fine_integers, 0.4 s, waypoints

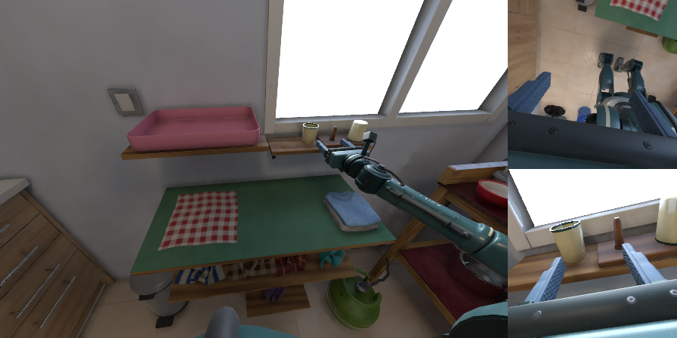R 629 -361 267, 100 0 -1, 0 -100 1, 80. L 290 299 534, 0 0 -100, 0 -100 0, 110. Base. Head -8 35. Camera 116 -12 547, 81 -11 -57, -14 -99 0
62920,-36145,26729,22204,136,22054,7993,28987,29908,53364,31415,-5,-8,11000,0,0,0,-1399,6126

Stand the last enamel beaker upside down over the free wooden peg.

65973,-31537,26779,22222,172,22067,7993,28975,29925,53333,31409,-3,-4,11000,-2,-12,-1,-1370,6106
